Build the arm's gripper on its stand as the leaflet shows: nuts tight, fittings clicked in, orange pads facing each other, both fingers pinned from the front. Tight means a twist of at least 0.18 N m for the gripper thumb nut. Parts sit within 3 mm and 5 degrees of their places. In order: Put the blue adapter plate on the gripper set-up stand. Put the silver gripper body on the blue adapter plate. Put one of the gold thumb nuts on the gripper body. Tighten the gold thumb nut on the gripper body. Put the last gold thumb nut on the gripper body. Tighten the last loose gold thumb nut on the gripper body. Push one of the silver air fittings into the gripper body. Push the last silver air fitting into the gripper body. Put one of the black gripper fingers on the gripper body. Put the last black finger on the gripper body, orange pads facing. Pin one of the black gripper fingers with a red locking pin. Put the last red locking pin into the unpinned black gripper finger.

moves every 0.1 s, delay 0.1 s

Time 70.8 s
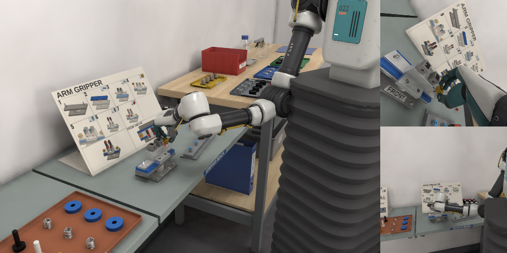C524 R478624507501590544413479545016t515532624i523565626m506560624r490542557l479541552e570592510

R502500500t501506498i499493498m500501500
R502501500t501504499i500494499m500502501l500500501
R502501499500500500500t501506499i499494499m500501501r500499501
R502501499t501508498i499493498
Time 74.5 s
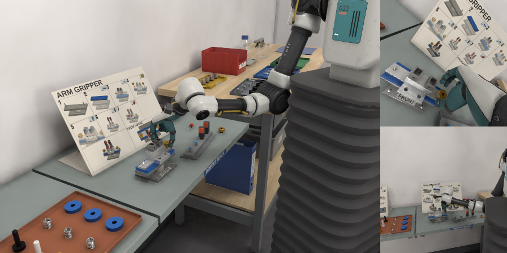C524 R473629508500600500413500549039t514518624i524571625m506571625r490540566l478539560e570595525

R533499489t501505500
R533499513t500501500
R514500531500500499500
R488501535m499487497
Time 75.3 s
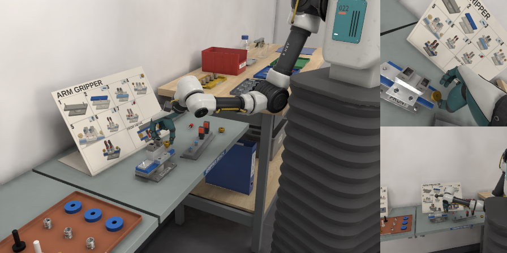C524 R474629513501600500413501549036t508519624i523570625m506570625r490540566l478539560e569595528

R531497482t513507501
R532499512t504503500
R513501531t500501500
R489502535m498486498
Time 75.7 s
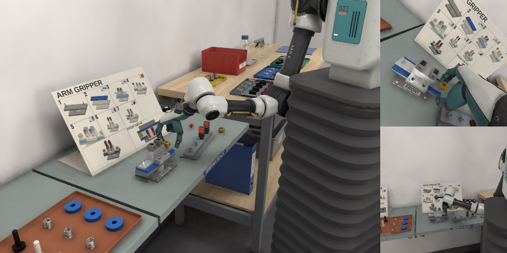C524 R482628507499600500412499548041t517523624i527580626m507578626r490540566l478539560e577597524

R472500516t499499500i498491499m499496500
R469498486i500498500m500500501
R489498467m500502500
R517497463t508504500i500501500
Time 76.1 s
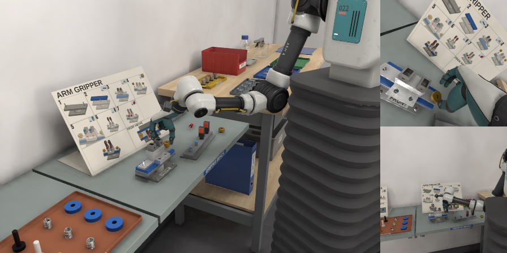C524 R473629511501600500413501549039t504517624i524571625m506570626r490540566l478539560e568595528

R531497481t513508501
R532499512t504503500
R513500532t500501500m500492499
R488501535t498499500m499486498
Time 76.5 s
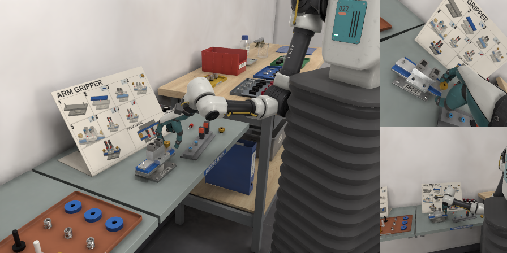C524 R481628505499600500412499548041t517523625i525575626m507583627r490540566l479539560e576597523

R472499516i497491499m500495499
R470497486i499498500m500500499
R491498467m500502500
R517498463t508504500i501501500
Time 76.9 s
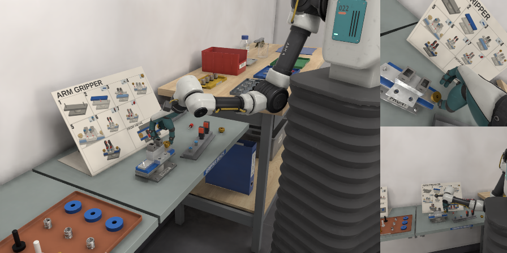C524 R473629511501600500413501549038t503517624i523571625m506570625r490540566l478539560e568595528

R531498481t514508500
R532500513t504503500
R514501532t500501500m499492499
R489502535t499499500m499486497
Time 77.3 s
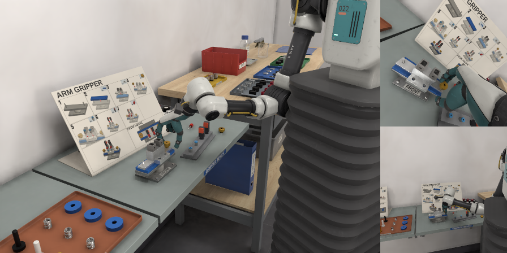C524 R481628507499600500412499548041t516523624i527579626m507579627r490540566l479539560e577597523

R473500515i497491499m500495499
R470498486i499497500m500499500
R490498467t499500500i500499500m500501501
R518497463t507504500i500501500
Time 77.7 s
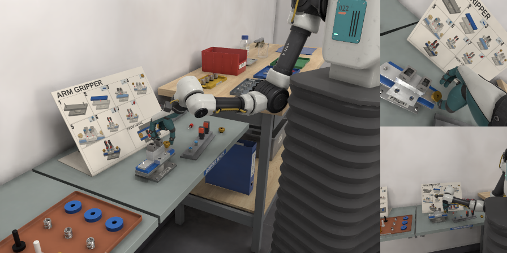C524 R473629511501600500413501549039t504517624i524570625m506570625r490540566l478539560e569595528

R532497482t512508500m500501500
R532499513t503503500
R514501532t500501500m499491498
R489502536m498484497
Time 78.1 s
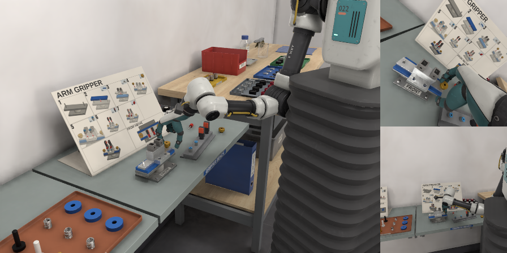C524 R482628506499600500412499548042t516523624i527579626m507581627r490540566l479539560e577597523

R473500517t499499500i497490499
R470497487i499497500m500499500
R490498468m500502500
R517497464i500501500
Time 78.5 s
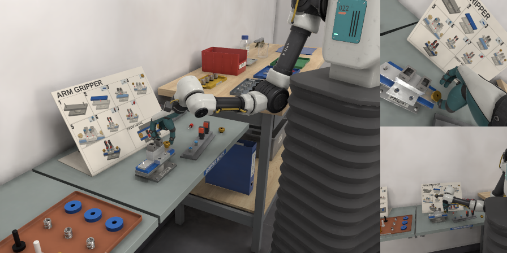C524 R473629511501600500413501549037t504518623i523570625m506569625r490540566l478539560e569595528

R532497482t512507501
R532499512t503503500
R514501532t500501500m499491499
R489501537m499485498
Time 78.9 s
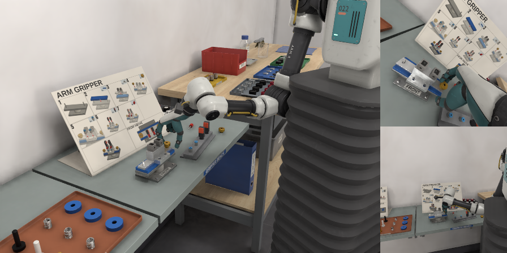C524 R482628507499600500412499548042t516523624i527580626m507580626r490540566l479539560e577597523

R473499517i498490499
R469497486i500497500m500499500
R490498467i500499500m500502500
R517497464t508503500i500501500
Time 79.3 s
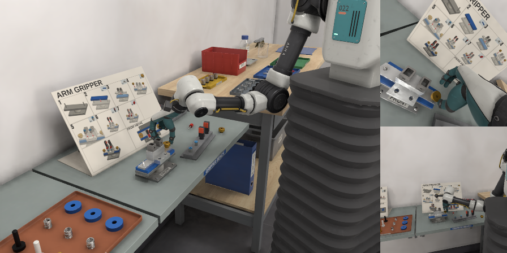C524 R473628511501600500413501549037t504518624i524570625m506570625r490540566l479539560e569595528

R530497482t513507500
R531500514t503502500
R514501533m499492498
R489502536m499486498
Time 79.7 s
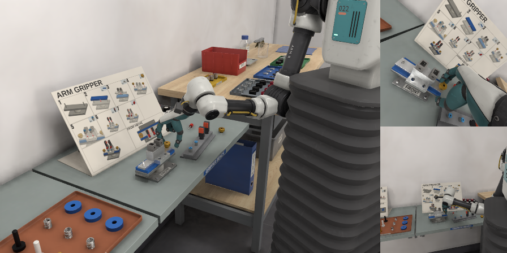C524 R481627507499600500412499548041t516523624i527580626m507578626r490540566l479539560e576597524

R472500516t499500500i497491499m500496499
R470498485i499498500
R490499466m500502500
R517498463i501501500
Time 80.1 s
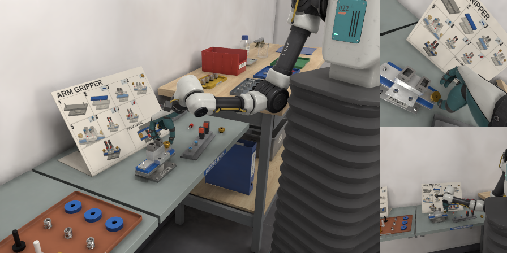C524 R473629511501600500413501549038t504518624i523571625m506570625r490540566l479539560e569595528

R531498481t513507501m500501501
R532500512t504503500
R514501531t500501500m499492499
R489502535i498496500m498486498
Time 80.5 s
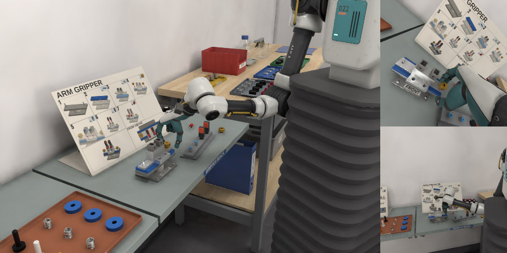C524 R482628507499600500412499548042t516523625i527579626m507579627r490540566l479539560e577597523

R480501518t499499500i497490499
R490498491i499497500m500500499
R503499478m500501500
R505498485i500501500
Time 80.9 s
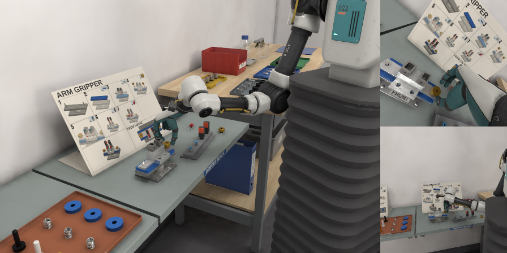C524 R477629511500600500413501549033t515522624i524570625m506570625r490540566l479539560e572596529

Rm500501500
hold
hold
R501499500
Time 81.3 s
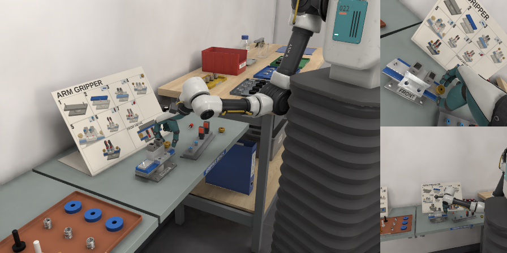C524 R478629509500600500413500549034t515522624i524571625m506571625r490540566l479539560e573596526

hold
R501499498
hold
R501499499
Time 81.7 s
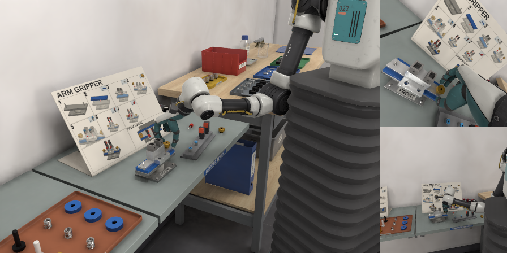C524 R478629509500600500413500549034t515522624i524571625m506571625r490540566l479539560e573596526

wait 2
R487498497
R478497494500499501500
R497497485
R525498482
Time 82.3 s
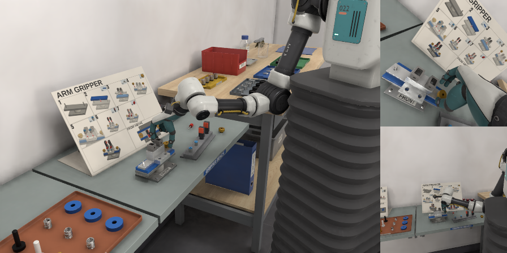C524 R473629507500600500412500548037t515519625i524571625m506571625r490540566l479539560e569595524

R535498501
R526498524
R501500533m499489498
R477500527i497490499m500492499
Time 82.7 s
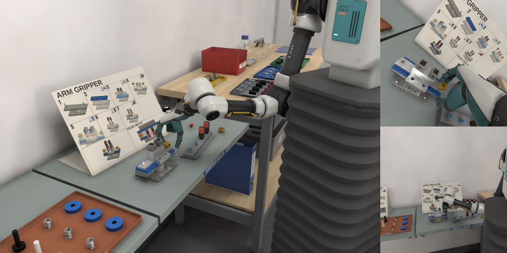C524 R482628507498600500412499548042t515522625i526580626m506577626r490540566l479539560e578597526

R467497501m500498500
R476498475i500499500m500501500
R504498463
R527497468t513506501i500501500
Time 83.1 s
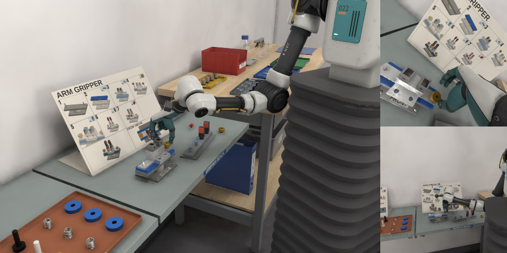C524 R473629511500600500412500548039t503517624i524570625m506570625r490540566l479539560e568595527

R534499497t509507500
R525499524t502502500m500498500
R501501535t499500500m499487498
R479503530i497493500m499488498
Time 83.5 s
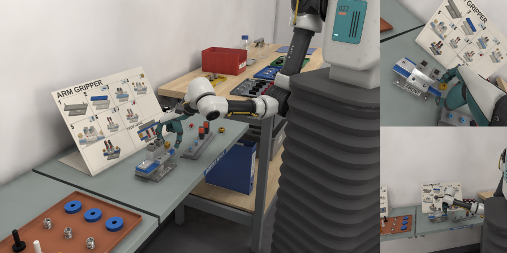C524 R481628505498600500412498547041t517523625i525574626m507583627r490540566l479539560e577597525

R468499502i499494500m500498500
R476498475i500499500m500501500
R504498463
R527497467t513505501m500501500
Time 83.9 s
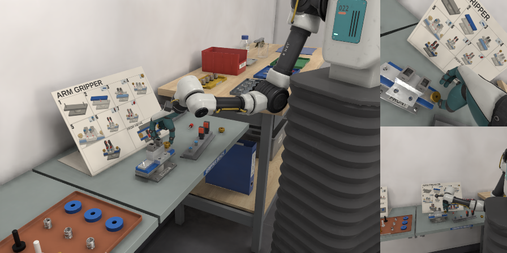C524 R473629513500600500412500548036t507519624i524570626m506570625r490540566l479539560e568595527

R534499496t510507500
R525500525t502502500
R500501536t499500500m498487498
R478501530i497492499m499489498
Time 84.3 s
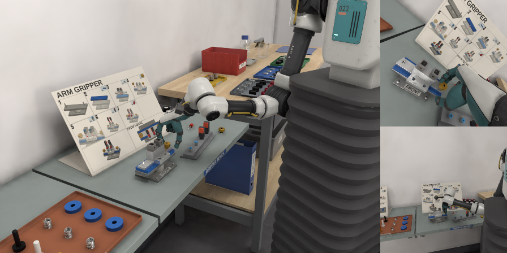C524 R481628507498600500412498547041t517523625i526579626m507579627r490540566l479539560e577597526

R468497501i499495499m500498499
R477498475i500499500m500501500
R505498463
R527497468t513504500
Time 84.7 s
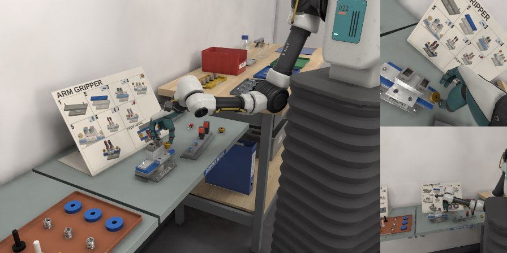C524 R473629511500600500412500548036t503519624i524571625m506570625r490540566l479539560e568595527

R533498496t511506500m500501500
R524500524t502501500
R500502534m500488498
R481504531m500489498
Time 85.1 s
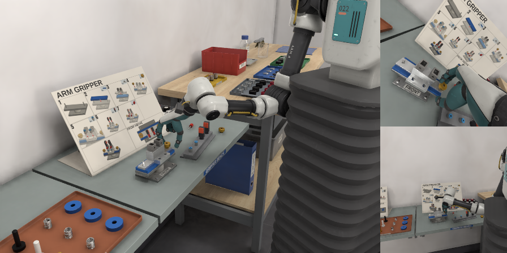C524 R481627506498600499412498547039t516523624i527575626m506579627r490540566l478539560e577597526

R482501505500498499500t499500500i498495499m500498499
R497498481501495499500i499499500m500501500
R506499478501491500500
R503499489500488501500i500501500
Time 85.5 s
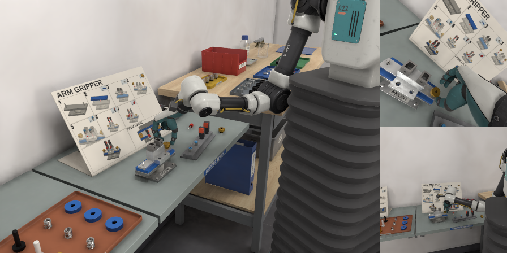C524 R477629511500600500411500545033t515522624i523570625m506570625r490540566l478539560e572596529

R501501498500487500500
R499500501500488500500
R500499500500492500500
R501499499
